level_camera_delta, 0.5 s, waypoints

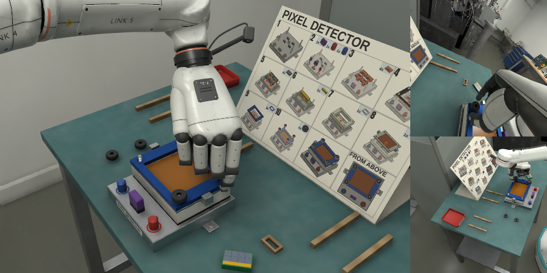R 17 516 600, 0 100 0, 26 0 -96, 22, tips 21 36 177, 22 97 178, 9 62 105, -15 57 93, -30 56 84. Base. Camera 611, -1 59 81, 100 2 0

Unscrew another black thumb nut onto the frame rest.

R499501500499500500491t500505500i500493500m500500500r500500500l500500499 B500500500
